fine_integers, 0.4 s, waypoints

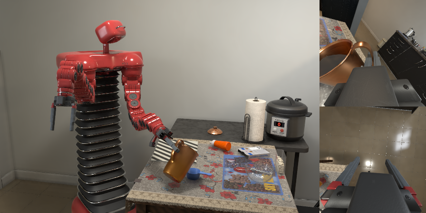R 710 -495 347, 31 -25 -92, -70 -72 -4, 80. L 883 -5 200, 95 -6 -29, 14 -79 60, 4. Camera 2069 -869 779, -81 53 -24, 54 84 0
71013,-49474,34656,27407,-11262,5958,8000,88330,-496,19996,21275,6756,15426,407

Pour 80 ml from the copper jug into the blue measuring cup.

70946,-49475,34711,27417,-11257,5936,8000,88244,-408,20370,21486,6670,15477,0
